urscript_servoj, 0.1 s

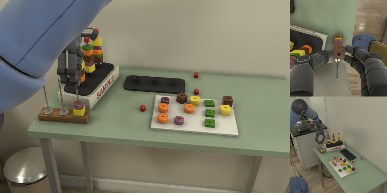R joints -22 135 27 136 -57 27 -12, 522 -335 173, -2 1 -100, -100 10 2, 27, tips 0 -25 176, 15 24 178, -15 24 178. Torso joints 605. Base. Camera -336 -565 674, 83 0 -56, 1 -100 1
servoj([-0.3769, 2.3547, 0.4677, 2.3688, -0.9937, 0.4708, -0.2050])
rq_move(210)
set_thumb([0.000, -0.025, 0.176])
set_index([0.015, 0.024, 0.178])
set_middle([-0.015, 0.024, 0.178])
set_torso([0.605])
set_base([0.000, 0.000, 0.0000])

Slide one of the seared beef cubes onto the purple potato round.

servoj([-0.4419, 2.3504, 0.4526, 2.3811, -0.9638, 0.3913, -0.1943])
rq_move(235)
set_thumb([0.000, -0.012, 0.171])
set_index([0.015, 0.014, 0.174])
set_middle([-0.015, 0.013, 0.174])
set_base([0.000, 0.000, 0.0001])
